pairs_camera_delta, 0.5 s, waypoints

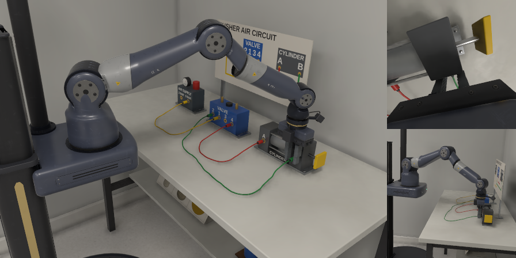R 330 98 1237, -1 90 44, 59 36 -72, 25. Base. Camera 1460, 1 -90 -44

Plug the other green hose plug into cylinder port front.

position x=-63 y=-40 z=-45 rotation rx=+2.7 ry=+1.6 rz=-3.2 grip=+47 | base forward=+0 left=+0 turn_left=+0.0
